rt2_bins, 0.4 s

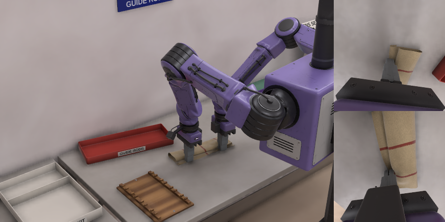R 441 -55 814, 0 0 -100, 96 -27 0, 2. L 479 90 814, 1 0 -100, 97 -24 1, 0. Base. Camera -582 1209 1815, 64 -61 -46, -70 -72 -2

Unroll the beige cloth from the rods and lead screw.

0 130 128 128 128 128 128 255 129 128 128 128 128 128 245 128 128 128
